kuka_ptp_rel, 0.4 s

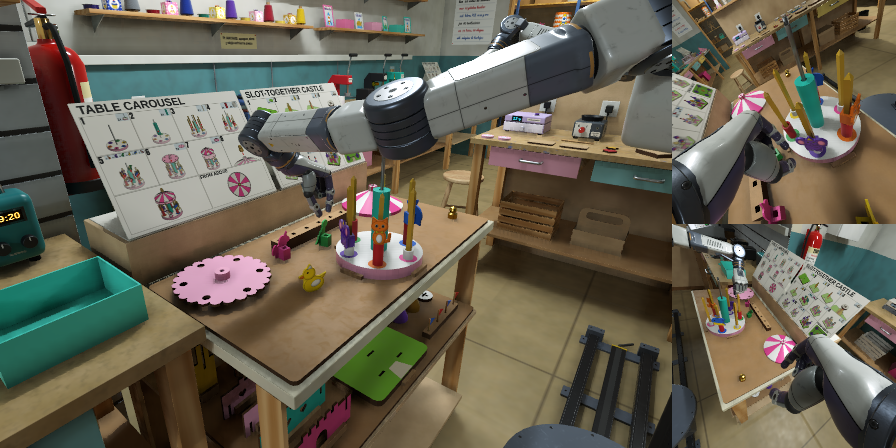R joints 80 29 -59 53 106 -87 -30, 652 -161 363, -33 20 -92, 51 86 1, 21, tips 15 22 124, 15 72 125, 6 43 74, -10 41 66, -21 39 59. L joints 54 50 -48 40 107 -93 -87, 536 458 145, -21 -13 -97, -31 95 -6, 6, tips 15 -31 124, 15 -62 125, 7 -44 71, -10 -41 63, -22 -40 57. Torso joints 806. Base. Camera -210 884 471, 78 -48 -39, -52 -85 0

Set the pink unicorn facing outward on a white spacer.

R: PTP_REL {A1 0.03, A2 -0.09, A3 -0.02, A4 -0.13, A5 -0.02, A6 -0.01, A7 -0.03}
R: GRIP(21.1)
L: PTP_REL {A1 -4.05, A2 2.64, A3 4.73, A4 -1.06, A5 1.50, A6 13.29, A7 16.89}
L: GRIP(6.2)
L: SET_middle({middle_x 0.3, middle_y -0.1, middle_z 1.8})
L: SET_ring({ring_x 0.1, ring_y 0.8, ring_z 2.1})
L: SET_little({little_x 0.6, little_y 0.7, little_z 1.0})
